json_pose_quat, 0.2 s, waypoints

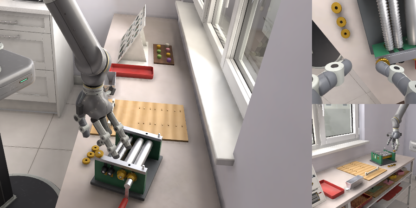R 471 78 177, 0 0 -100, 99 -15 0, 40, tips 0 -33 176, 30 124 157, 0 30 178, -30 125 157. Base. Camera 961 -597 858, -32 78 -54, 89 44 10
{"arm": {"position": [0.471, 0.078, 0.177], "rotation": [0.001, 0.760, 0.650, -0.002], "gripper": 0.040, "thumb": [0.000, -0.033, 0.176], "index": [0.030, 0.124, 0.157], "middle": [0.000, 0.030, 0.178], "ring": [-0.030, 0.125, 0.157]}, "base": [0.000, 0.000, 0.000]}

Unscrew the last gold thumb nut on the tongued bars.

{"arm": {"position": [0.474, 0.076, 0.178], "rotation": [0.001, 0.871, 0.491, 0.000], "gripper": 0.039, "thumb": [0.000, -0.032, 0.176]}}
